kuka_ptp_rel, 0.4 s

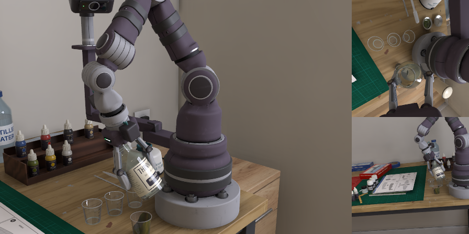R joints 48 26 53 127 33 57 -105, 132 -30 112, -38 1 -92, -92 6 38, 48. Camera 554 437 379, -72 -64 -26, -67 74 1

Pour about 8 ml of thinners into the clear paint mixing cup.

PTP_REL {A1 -0.49, A2 14.10, A3 -0.49, A4 -3.27, A5 -6.53, A6 1.19, A7 5.65}
GRIP(35.8)
